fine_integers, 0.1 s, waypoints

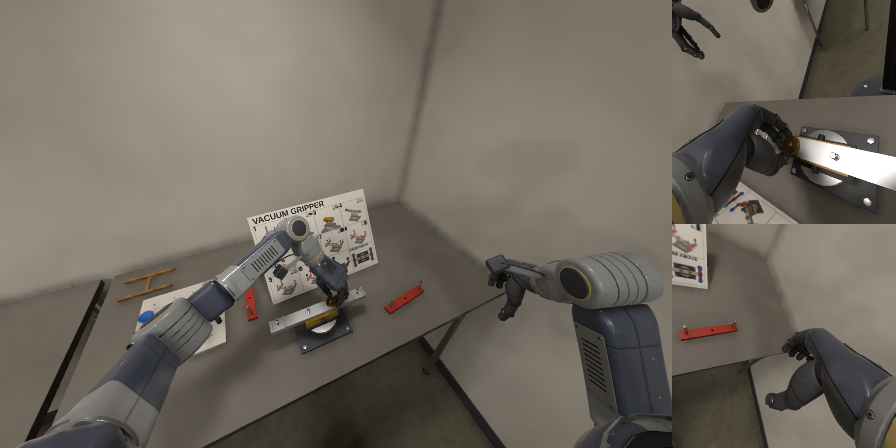R 393 -392 239, 0 0 -100, 92 -39 0, 72, tips 15 3 124, 21 91 125, 4 90 125, -13 91 121, -28 91 109. L 501 -22 111, 1 -1 -100, 48 88 0, 9, tips 5 -36 122, 24 -66 126, 5 -54 123, -10 -43 56, -22 -42 51. Base. Camera 124 -9 678, 79 -5 -62, -7 -100 0
39308,-39165,23890,-26166,-17348,34,7220,1514,309,12400,2106,9053,12486,372,9005,12500,-1286,9061,12135,-2761,9069,10870,50087,-2162,11126,7768,30327,-75,905,549,-3590,12176,2427,-6639,12625,515,-5352,12328,-1013,-4274,5572,-2195,-4198,5113,0,0,0

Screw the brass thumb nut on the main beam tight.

39191,-39107,23961,-26184,-17361,36,7196,1508,315,12400,2110,9035,12487,371,8986,12498,-1275,9093,12216,-2780,9305,10815,49518,-1858,11070,7924,30394,11,3419,1027,-2004,12367,2328,-7847,12530,595,-7375,12436,-1013,-4074,5972,-2095,-3998,5413,3,75,5
